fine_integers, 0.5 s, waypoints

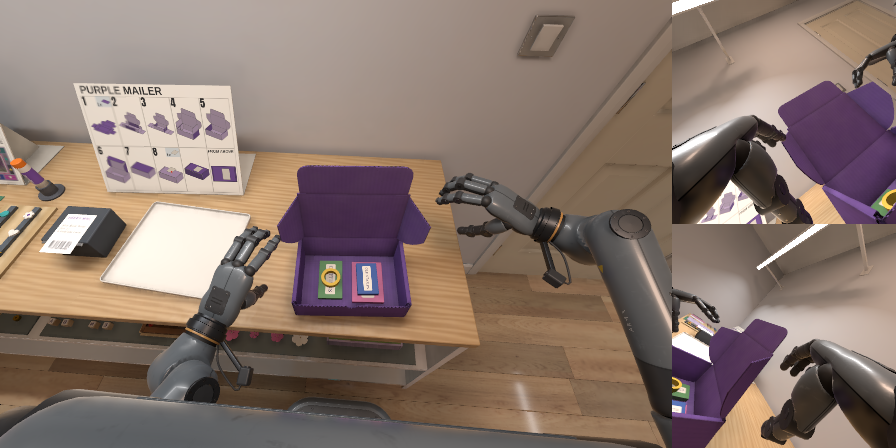R 500 -207 1022, 35 64 -69, 33 60 73, 75, tips 17 2 123, 28 91 124, 6 94 124, -17 95 121. L 379 163 980, 80 -26 -54, -52 17 -84, 96, tips 17 13 122, 29 -104 124, 6 -107 125, -18 -107 121. Base. Camera 123 6 1478, 59 4 -81, 8 -100 0
50038,-20677,102183,6763,26293,11360,7452,1689,195,12341,2766,9148,12444,560,9445,12441,-1692,9522,12113,37943,16308,98029,-13871,19026,-10368,9600,1673,1262,12174,2881,-10360,12430,560,-10723,12471,-1802,-10743,12143,0,0,0

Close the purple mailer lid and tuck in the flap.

54621,-16899,108212,3123,28375,11129,5459,1697,1242,12338,2612,7982,12442,560,8478,12441,-1650,8559,12110,38779,10086,98846,-13757,18391,-10684,9600,1685,1343,12166,2927,-10693,12264,560,-10740,12469,-1847,-10737,12147,5,4,2
